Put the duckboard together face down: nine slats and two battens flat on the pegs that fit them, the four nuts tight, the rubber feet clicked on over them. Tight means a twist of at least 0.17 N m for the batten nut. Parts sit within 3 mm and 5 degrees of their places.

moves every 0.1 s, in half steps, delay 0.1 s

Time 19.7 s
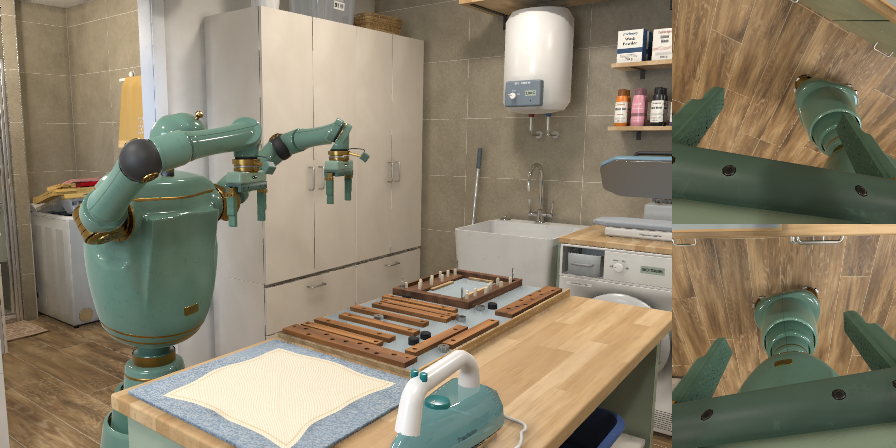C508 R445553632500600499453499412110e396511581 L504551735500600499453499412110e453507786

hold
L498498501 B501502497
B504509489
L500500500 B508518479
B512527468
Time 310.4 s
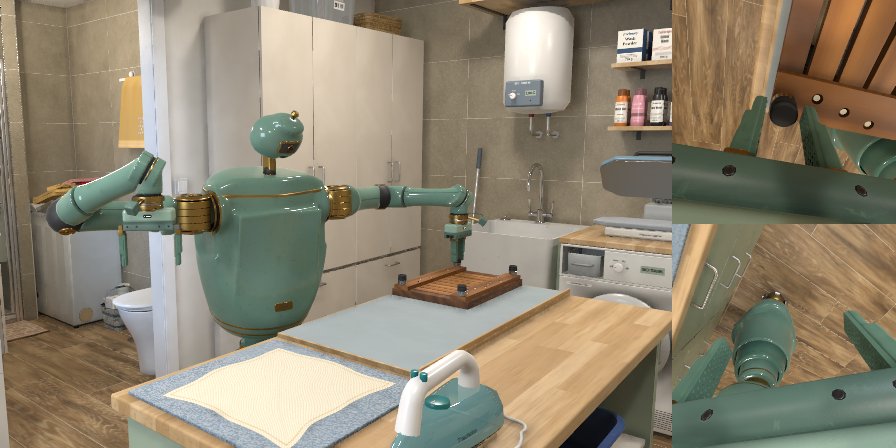C508 R394573599500600500400500491110e334547626 L607606769500600500435500424034e541553800

L493462498500500500536e500494500
L474438492e486486509
L455422485e475472514
L440418484e468460517
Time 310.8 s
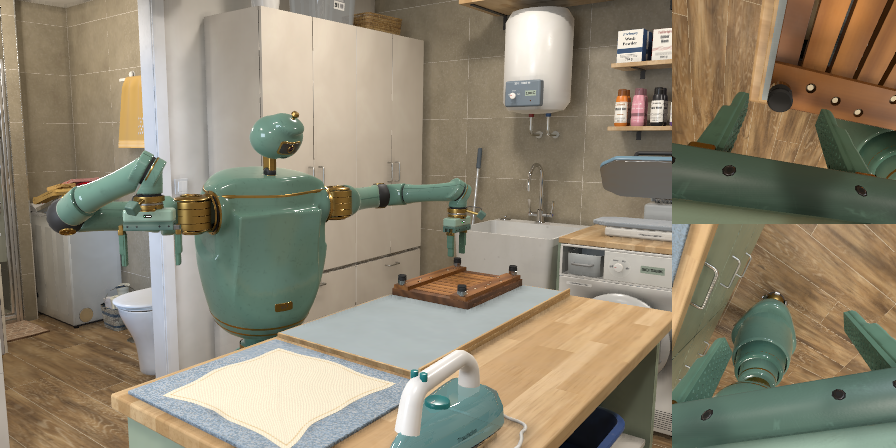C508 R394573600500600500400499491110e334547626 L606600768500600500435500424067e540551801

L435422481e470456512
L441432479e468458512
L448444483e473462509
L463460489e482472504
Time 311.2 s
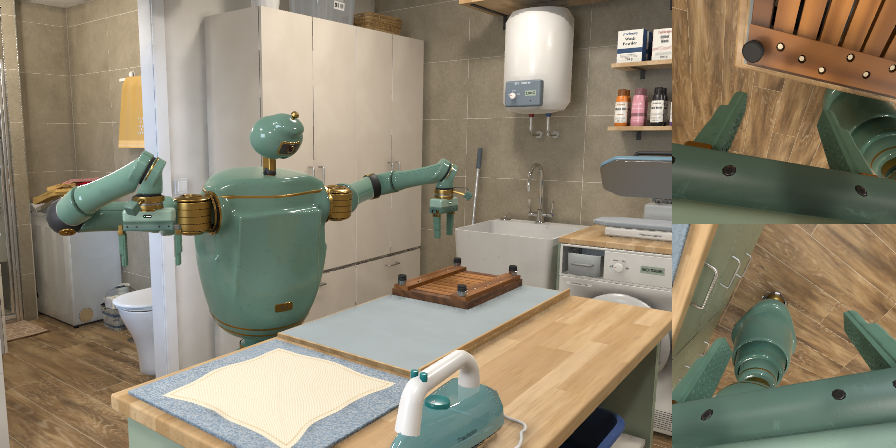C508 R394573599500600500400499491110e334547626 L592582763501600500435501424070e533543804

L477474493
L488488496
hold
hold
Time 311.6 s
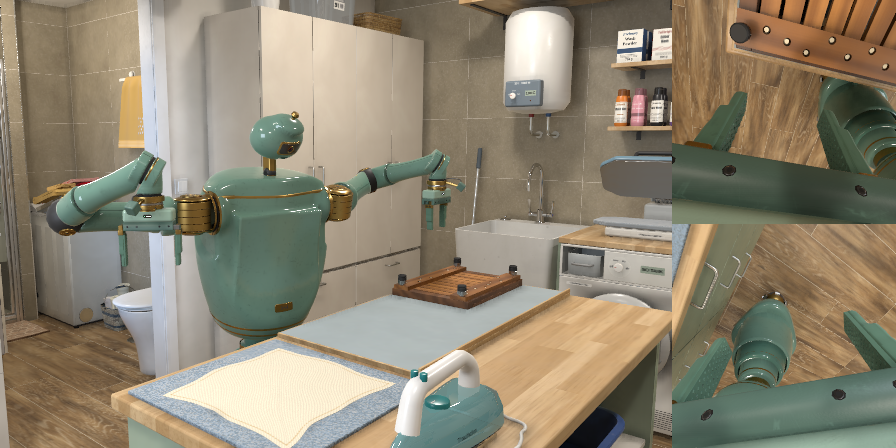C508 R394573599500600500400499491110e334547626 L586576762501600500435500424070e530539805

hold
hold
hold
hold
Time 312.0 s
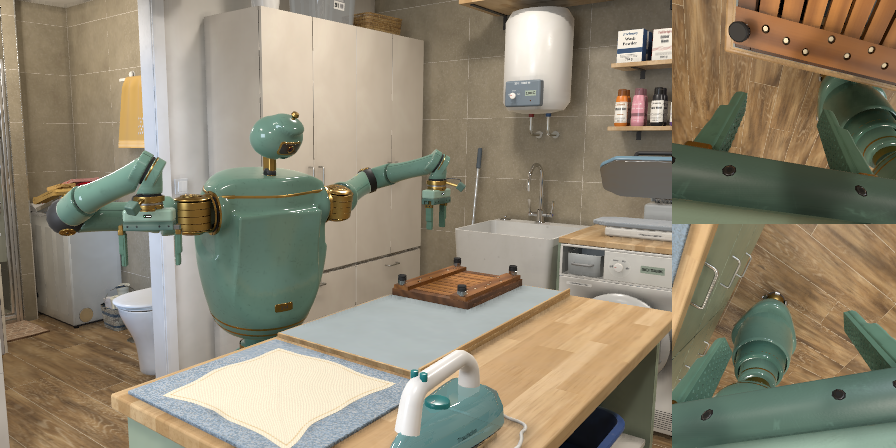C508 R394573599500600500400500491110e334547626 L586576762500600500435500424070e530538805

hold
hold
hold
hold
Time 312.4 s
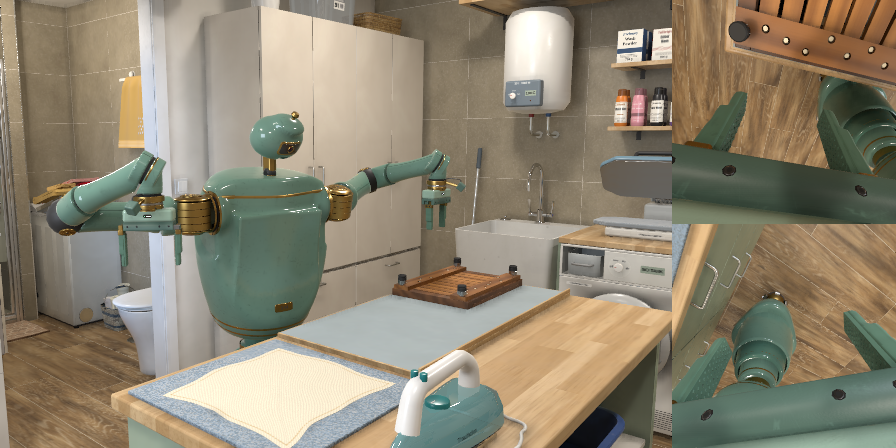C508 R394573599500600500400500491110e334547626 L586576762500600500435500424070e530538805

done
